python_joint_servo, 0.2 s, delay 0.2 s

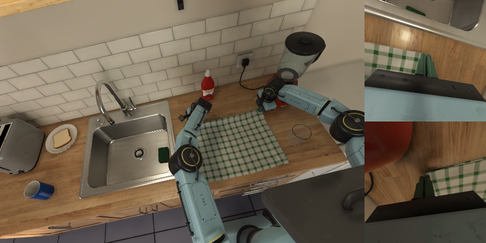R joints 94 16 -106 48 -81 76 -58, 631 -173 944, 12 0 -99, -99 0 -12, 3. L joints 99 13 -122 50 91 -84 127, 620 255 949, 9 45 -89, 99 0 10, 2. Torso joints 276. Camera 145 257 1773, 53 1 -85, -18 -98 -13
right.servo_j([1.641, 0.276, -1.855, 0.843, -1.409, 1.319, -1.017])
right.gripper.move(0.003)
left.servo_j([1.722, 0.225, -2.133, 0.870, 1.593, -1.459, 2.223])
left.gripper.move(0.002)
torso.move(0.276)

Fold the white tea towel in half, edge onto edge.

right.servo_j([1.595, 0.210, -1.850, 0.696, -1.412, 1.297, -1.090])
right.gripper.move(0.000)
left.servo_j([1.660, 0.172, -2.128, 0.737, 1.575, -1.425, 2.179])
left.gripper.move(0.000)
